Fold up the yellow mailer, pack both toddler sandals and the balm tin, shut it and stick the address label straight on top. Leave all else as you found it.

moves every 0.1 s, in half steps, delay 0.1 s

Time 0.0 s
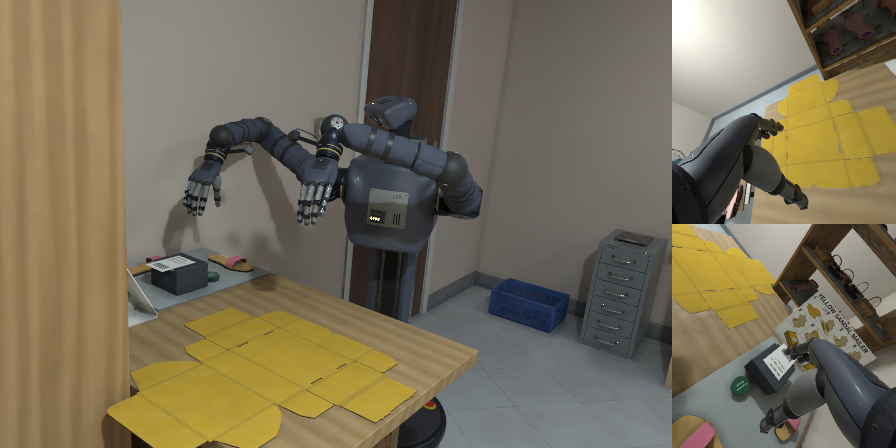C516 R414614664500600500471500404096t515488623i521606624m504606625r487607622l472604602e439567765 L491594588500600500529500596096t515512623i521394624m504394625r487393622l472396602e577566614

hold
B502500494
B505500480
B510500463
R498502502 L496500502 B515499447
R498502504 B518499437
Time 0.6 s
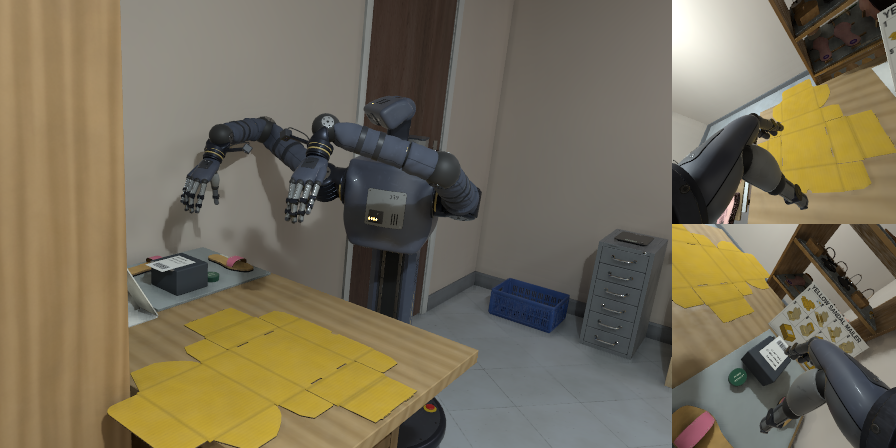C516 R410614672500600500464500407096t515488623i521606624m504606625r487607622l472604602e441567769 L481593591500600500536500593096t515512623i521394624m504394625r487393622l472396602e571566612

B518499439
B515499449
R502496498 B510499461
B505500479
R504498500
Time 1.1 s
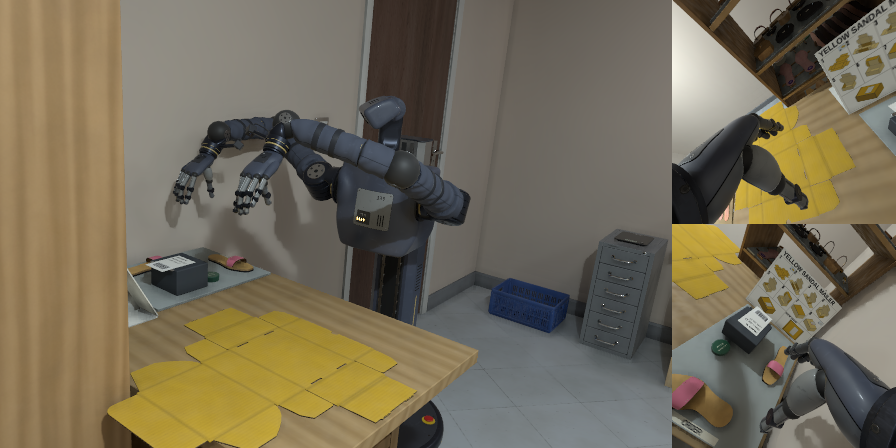C516 R400615693501600500447500415096t515488623i521606624m504606625r487607622l472604602e452567784 L454594600500600500553500585096t515512623i521394624m504394625r487393622l472396602e545566603

R504498496 L504500498
L504500496
hold
hold
hold
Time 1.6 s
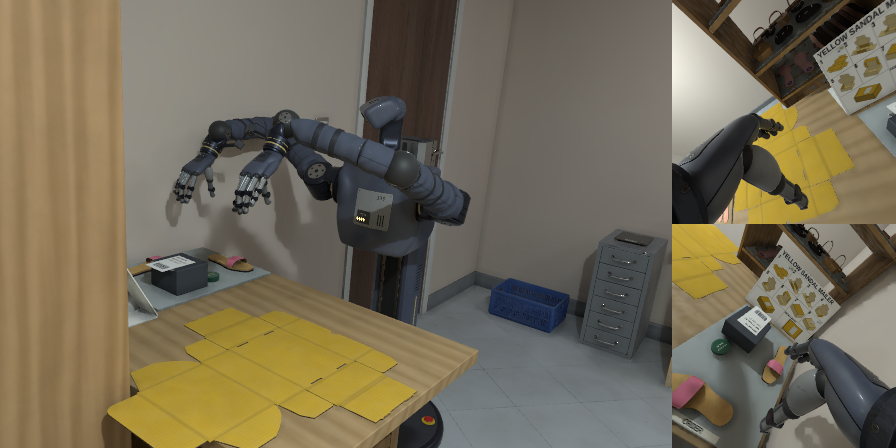C516 R401614694500600500446500416096t515488623i521606624m504606625r487607622l472604602e452567785 L454594601500600500554500584096t515512623i521394624m504394625r487393622l472396602e544566603

hold
R500500500
L500500500
hold
R500496500 L500496500
R502486500e500488500 L502488500e500488500
R502474500e500472500 L502474500e500474498
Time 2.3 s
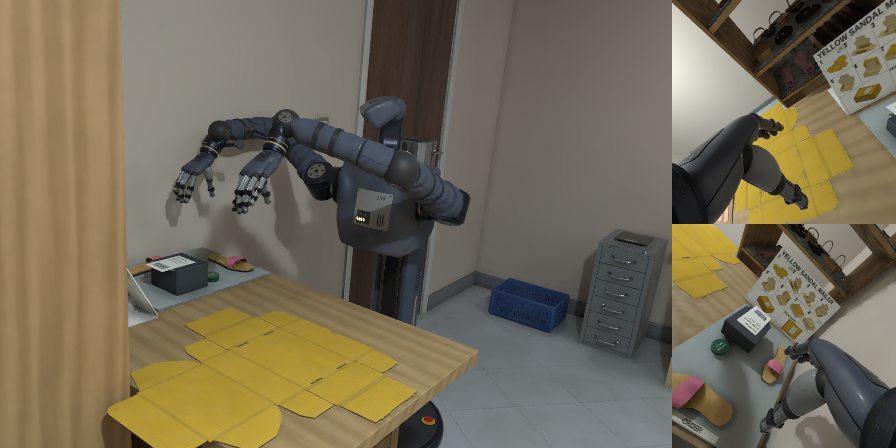C516 R400614694500600500446500416096t515488623i521606624m504606625r487607622l472604602e452567785 L454593601500600500554500584096t515512623i521394624m504394625r487393622l472396602e544566603

R502462500e500460500 L502462500e500462498
R502454500e500456500 L502452500e500454502
R500448500e500458500 L500448500e500452504
R500450500e500458500 L500450500e500456504
R500456500e500460500 L500456500e500460502
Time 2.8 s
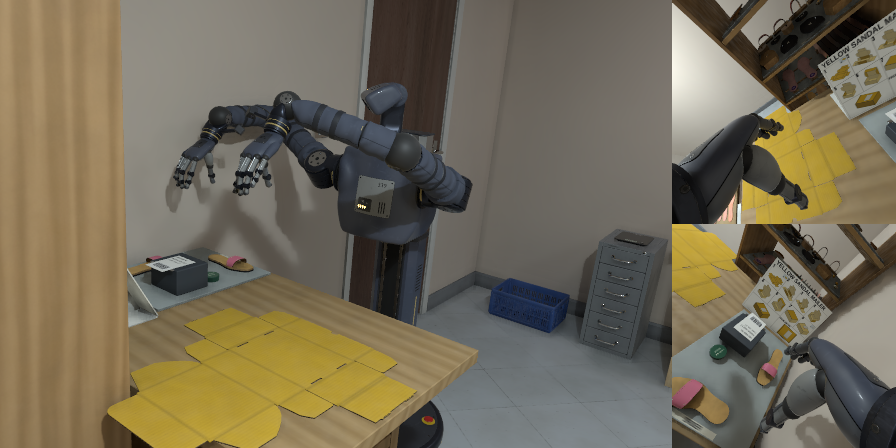C516 R400601694500600500446500416096t515488623i521606624m504606625r487607622l472604602e452557785 L454581601500600500554500584096t515512623i521394624m504394625r487393622l472396602e544555604

R500462500e500462500 L500462498e500462498
R502460498e500460500 L502460498e500460498
R502460498e500458500 L502460500e502458500
R500460500e500460500 L502462500e500460500
R500460500e500462500 L500462500e500462500
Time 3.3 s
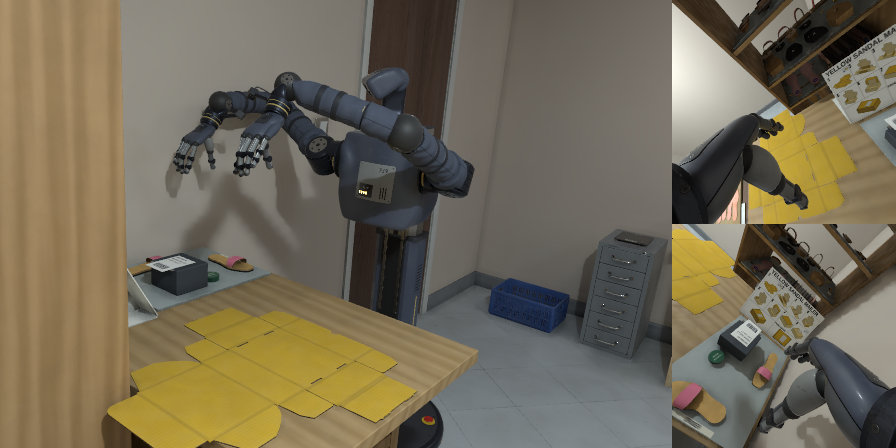C516 R400590694500600500446500416096t515488623i521606624m504606625r487607622l472604602e452546784 L454569601500600500554500584096t515512623i521394624m504394625r487393622l472396602e544543604

R500462500e500462500 L500462500e500462500
R500464500e500462500 L500462500e500462500
R502464500e500462500 L500464500e500462498
R502470500e500460500 L502470500e500464496
R500482500e500470500 L502482500e500476496
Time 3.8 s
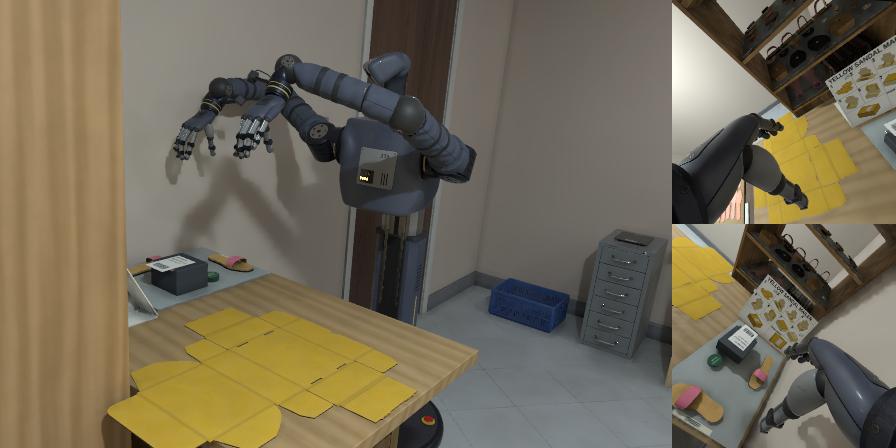C516 R400580694500600500446500416096t515488623i521606624m504606625r487607622l472604602e452535785 L454559601500600500554500584096t515512623i521394624m504394625r487393622l472396602e544533604

R500494500
hold
hold
hold
hold
B500500503
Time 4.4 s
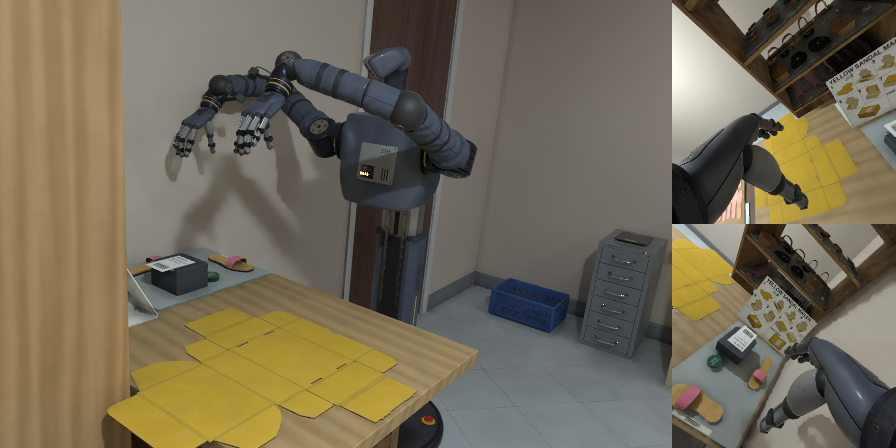C516 R400579694500600500446500416096t515488623i521606624m504606625r487607622l472604602e452531785 L454558601500600500554500584096t515512623i521394624m504394625r487393622l472396602e544530603

B500500514
B500500527
R502498496 L502500494 B500500532
L504500494 B500500522
L502498500
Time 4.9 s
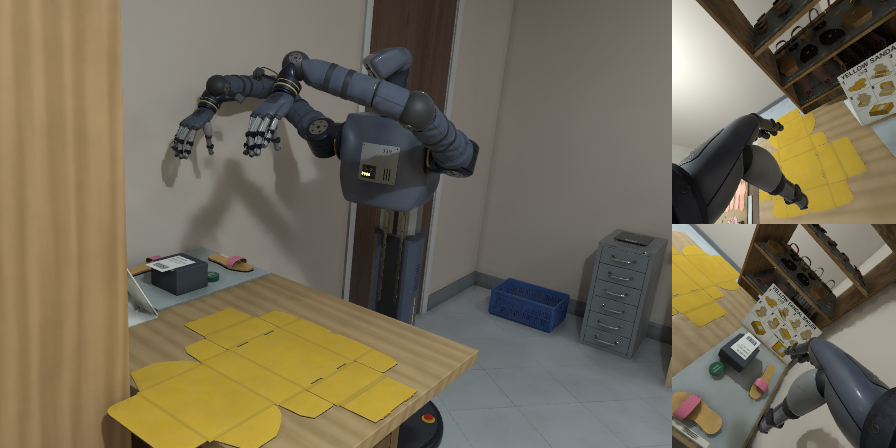C516 R401578686500600500451500413096t515488623i521606624m504606625r487607622l472604602e447531778 L460558596500600500549500587096t515512623i521394624m504394625r487393622l472396602e551530603

L498498506
hold
hold
hold
hold
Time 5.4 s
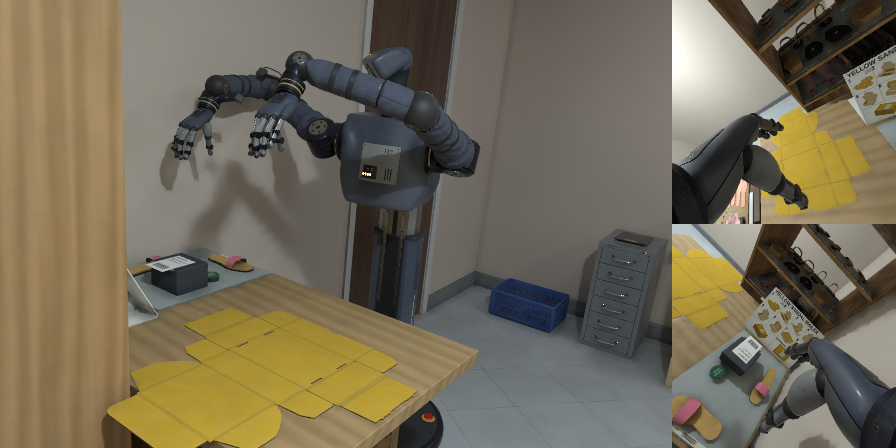C516 R402578682501600500453500412096t515488623i521606624m504606625r487607622l472604602e446531776 L463557594500600500547500588096t515512623i521394624m504394625r487393622l472396602e552530603

hold
hold
hold
Lm500501500
Li498500500m500515500r500508501l500501501
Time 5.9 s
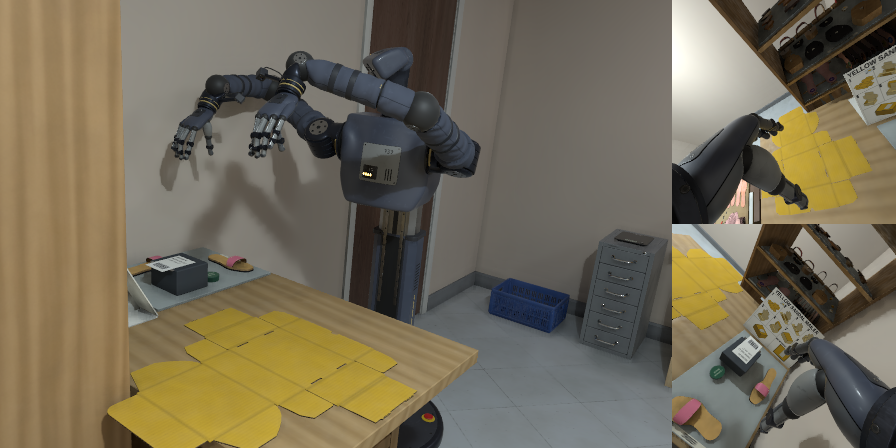C516 R402578682500600500453500412096t515488623i521606624m504606625r487607622l472604602e446531776 L463558593500600500547500588096t515512623i521394624m504394625r487393622l472396602e552530603

Li496500500m500547485r500538496l502520507
Li495500500m501555465r502563471l505552498
Lm502542453r502554450l507563471
Li498500500m502518464r502527451l505542452
Lr501505473l502513461
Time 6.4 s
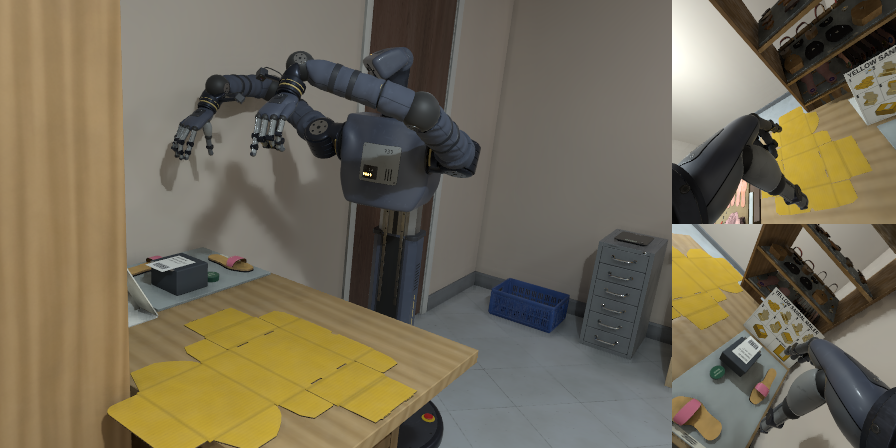C516 R402578682500600500453500412096t515488623i521606624m504606625r487607622l472604602e446531776 L463558593500600500547500588074t515512623i516395624m505451592r489455595l477448600e552530603

Ll500500482
Lr501500498
Rm500499500 Lr500500498l501500498
Ri498500500m500485500r500492501l500499501
Ri496500500m500453485r500462496l502480507
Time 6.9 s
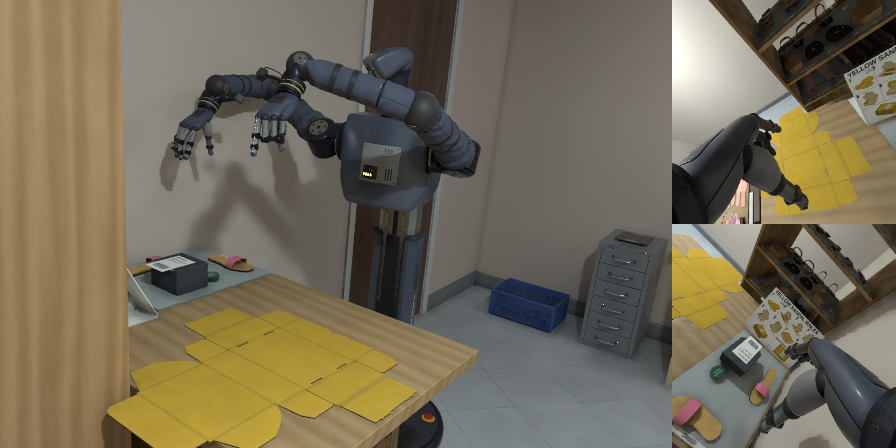C516 R402578682500600500453500412096t515488623i521606624m504606625r487607622l472604602e446531776 L463558593500600500547500588072t515512623i516395624m506457575r490460567l479462560e552530603

Ri495500500m501445465r502437471l505448498
Rm502458453r502446450l507437471
Ri498500500m502482464r502473451l505458452
Rr501495473l502486464
Rl500500482
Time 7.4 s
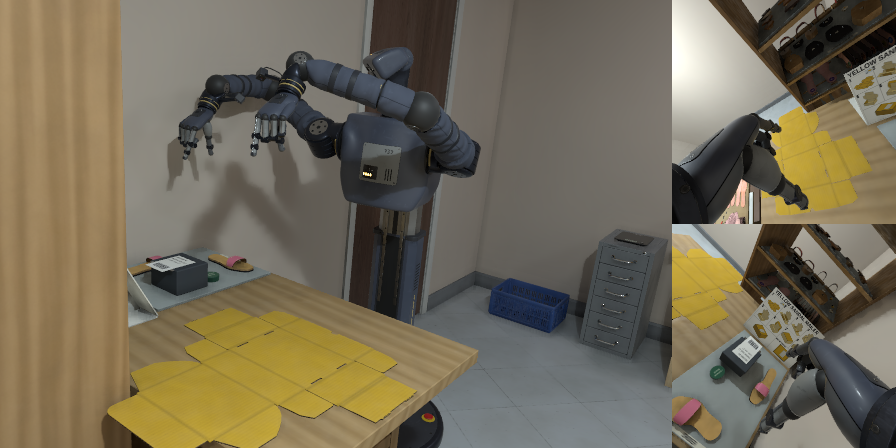C516 R402578682500600500453500412071t515488623i516604624m506544577r489540572l479537570e446531776 L463558593500600500547500588072t515512623i516395624m506457575r490460566l479461560e552530603

Rr500501497l500501495
Rr500500498 L500500500
Rr500500499l501501499 L496504506506500502500
Rl501500499 L487512517514502509500
L477520529523504513500
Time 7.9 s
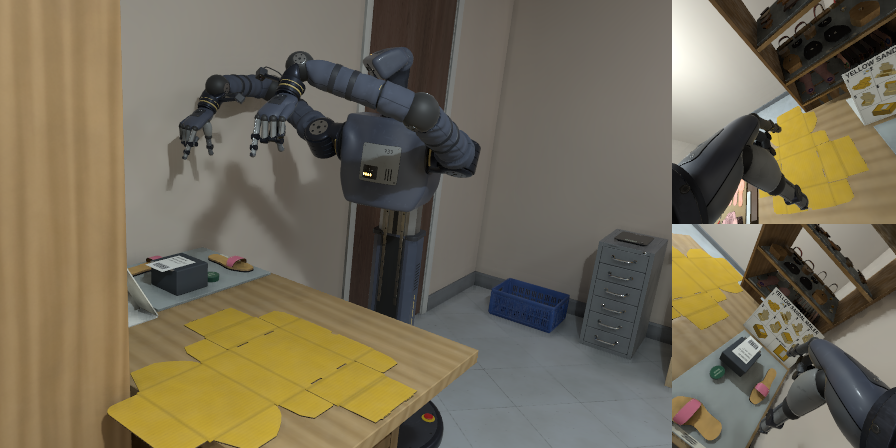C516 R402578682500600500453500412072t515488623i516605624m506543575r490540566l479539560e446531776 L462558594498600503547498588072t515512623i516394624m506457575r490460566l479461560e552530603

L468524541533504517500e496524490
L462524552545502522500e499530488
L457520564557502526500e497538486
L453510574569500531500e497548484
L453494578579494533500e497556482
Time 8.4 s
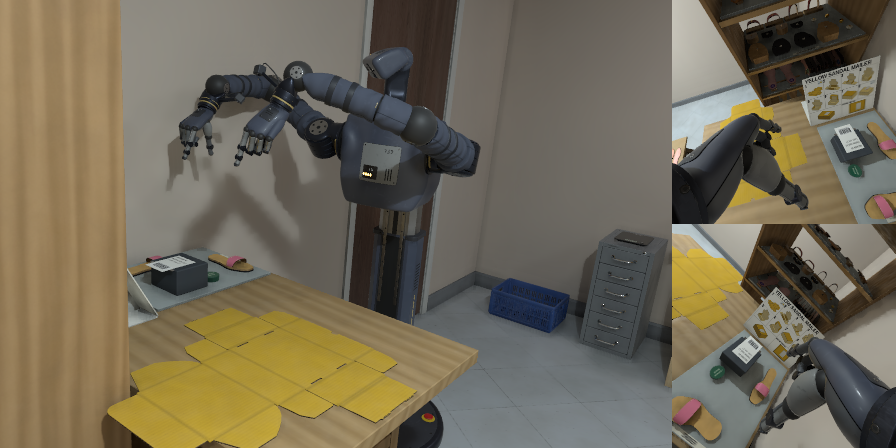C516 R402578682500600500453500412072t515488623i516605624m506543575r490540566l479539560e446531776 L450564611479588543553473581072t515512623i515394624m506457575r490460566l479461560e551538600

L453476576591490532500e495564484
L455456566603486532500e499572484
L460434544615482531500e501582486
L468416511627478528500e503586488
L475408467637474522500e506592492
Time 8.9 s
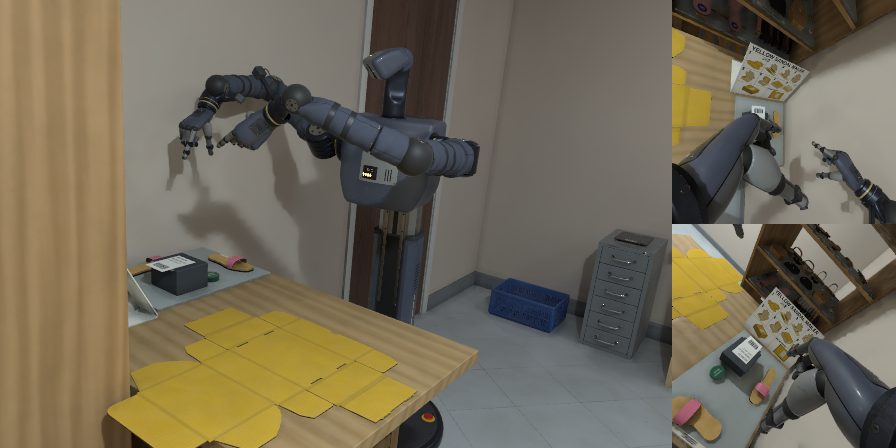C516 R402578682500600500453500412072t515488623i516605624m506543575r490540566l479539560e446532776 L437549630452508588560430539072t515512623i515394624m506457575r490460566l479461560e550556596

L486414417645472516500e512596497
L496434368652472513500e512598503
L506472324660472509500e518602509
L517524291666474505500
L532584275668476503500
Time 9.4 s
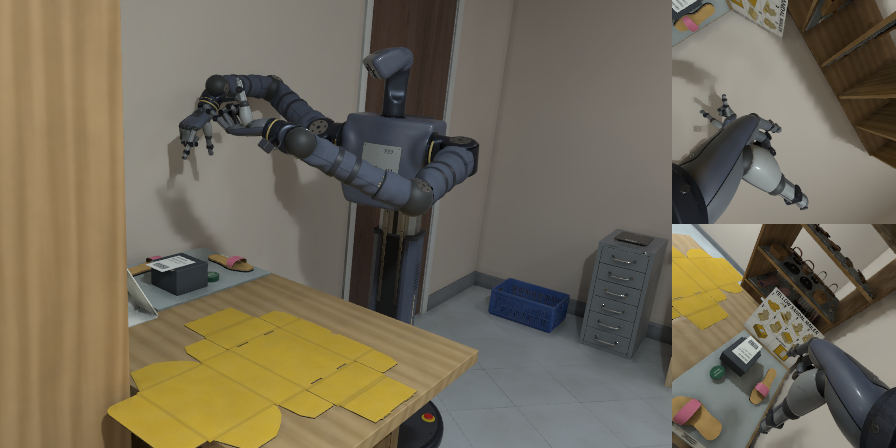C516 R402578682500600500453500412072t515488623i516605624m506543575r490540566l479539560e446531776 L434529594442419504571447454072t515512623i515394624m506457575r490460566l479461560e553581595

L546638276664474503500
L561666286652470503500
L579666303636464502500
L594656326622460501500e532520493
L606650354612460503500e532512491
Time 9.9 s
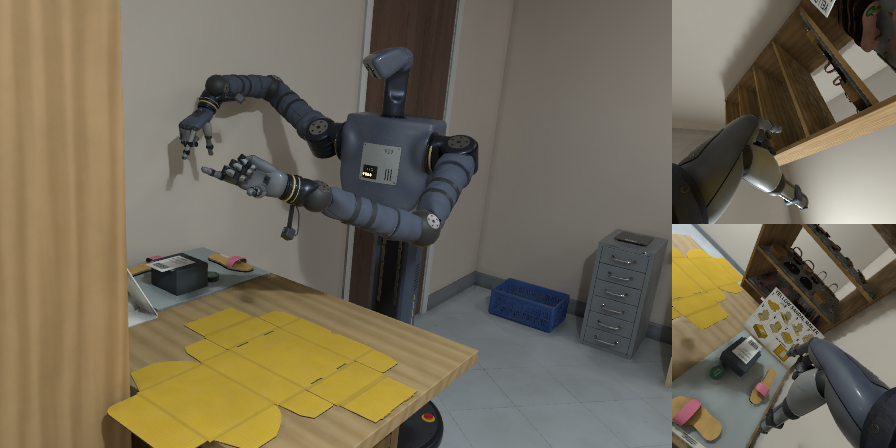C516 R402578682500600500453500412072t515488623i516605624m506543575r490540566l479539560e446531776 L449566537457481412585524453072t515512623i515394624m506457575r490460566l479461560e561601599

L611648387606460503500e535504487
L614642419602460504500e533500487
L610632449596460506500e531500487
L603618472588460506500e530500489
L593602490580464505500e526498491
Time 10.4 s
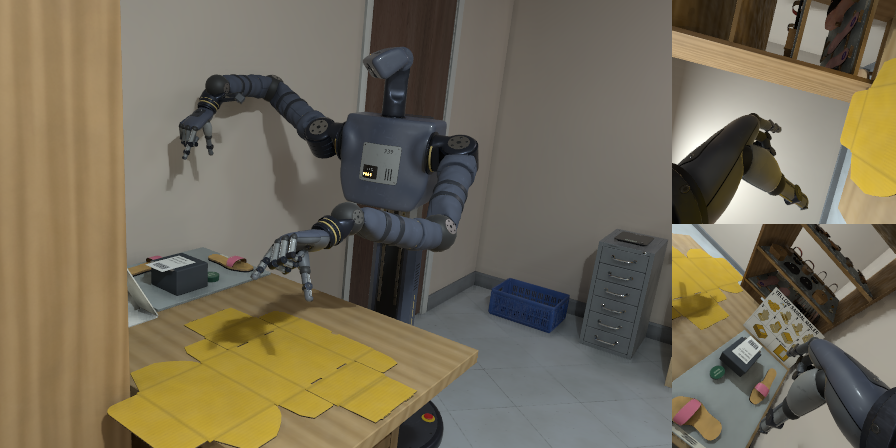C516 R402578682500600500453500412072t515488623i516605624m506543575r490540566l479539560e446531776 L484613509490574433586540532072t515512623i515394624m506457575r490460566l479461560e570603596

L584586506572468505500e524496491
L579572513564468503500e524496491
L575560513554472500500e522498493
L578552507544474496500e520498493
L576544503534478493500
